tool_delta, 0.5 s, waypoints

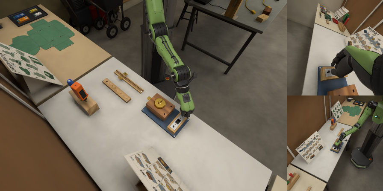R 225 701 353, 3 100 0, 28 -1 -96, 7, tips 15 36 124, 24 58 126, 7 58 125, -10 40 66. Base. Camera 806, 0 84 54, 100 -1 0

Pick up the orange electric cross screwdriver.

R501500478500500500500t500500500i500500500m500500500r500500500 B500500500
